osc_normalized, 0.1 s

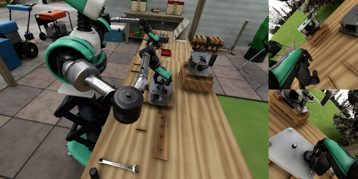R 458 -74 992, 0 0 -100, 100 -8 0, 5, tips 15 33 107, 19 61 108, 6 44 75, -10 42 67, -21 41 60. L 445 374 1024, 0 0 -100, -94 34 0, 21, tips 17 -22 107, 17 -72 108, 6 -44 74, -10 -40 66, -22 -39 59. Base. Camera 284 -702 1447, 2 78 -62, 100 1 5

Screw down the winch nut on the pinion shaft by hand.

[0.000, 0.000, 0.000, 0.000, 0.000, 0.000, 0.83, 0.002, -0.008, 0.000, -0.004, 0.018, 0.000, 0.000, 0.000, 0.000, 0.000, 0.000, 0.000, 0.000, 0.000, 0.000, 0.000, 0.000, 0.000, 0.000, 0.000, 0.000, 0.57, 0.000, 0.000, 0.000, 0.000, 0.000, 0.000, 0.000, 0.000, 0.000, 0.000, 0.000, 0.000, 0.000, 0.000, 0.000, 0.000, 0.000, 0.000]
